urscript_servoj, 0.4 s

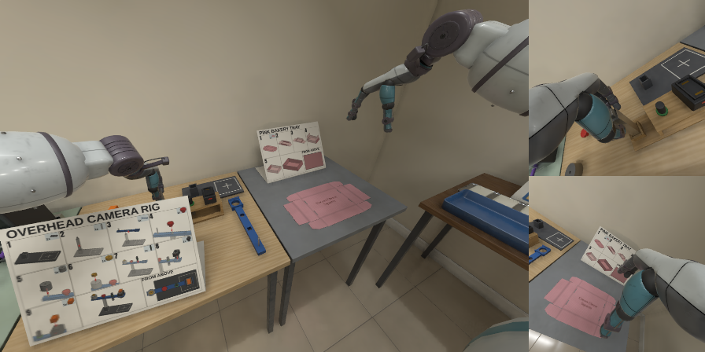R joints 34 94 15 101 91 -75 13, 619 -607 1246, 0 0 -100, 100 0 0, 119, tips 21 -13 152, 30 130 154, 6 130 155. L joints 126 35 -110 92 63 -58 69, 871 111 985, 0 0 -100, -100 0 0, 36, tips 22 -30 153, 30 -86 155, 6 -86 155. Torso joints 448. Base. Head -25 33. Camera 213 -37 1423, 76 -35 -55, -42 -91 0
servoj([0.6002, 1.6482, 0.2610, 1.7673, 1.5910, -1.3173, 0.2229]) # right
rq_move(0) # right
set_thumb([0.021, -0.013, 0.152]) # right
set_index([0.030, 0.130, 0.154]) # right
set_middle([0.006, 0.130, 0.155]) # right
servoj([2.2067, 0.6151, -1.9162, 1.6032, 1.0960, -1.0059, 1.1975]) # left
rq_move(177) # left
set_thumb([0.022, -0.030, 0.153]) # left
set_index([0.030, -0.086, 0.155]) # left
set_middle([0.006, -0.086, 0.155]) # left
set_torso([0.448])
set_base([0.000, 0.000, 0.0000])
set_head([-0.4283, 0.5840])

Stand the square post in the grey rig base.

servoj([0.5985, 1.6493, 0.2605, 1.7667, 1.5920, -1.3154, 0.2226]) # right
servoj([2.2002, 0.6165, -1.9167, 1.6057, 1.0878, -1.0035, 1.2030]) # left
rq_move(241) # left
set_thumb([0.022, -0.035, 0.153]) # left
set_index([0.030, -0.075, 0.155]) # left
set_middle([0.006, -0.074, 0.155]) # left
set_base([0.000, 0.000, -0.0001])
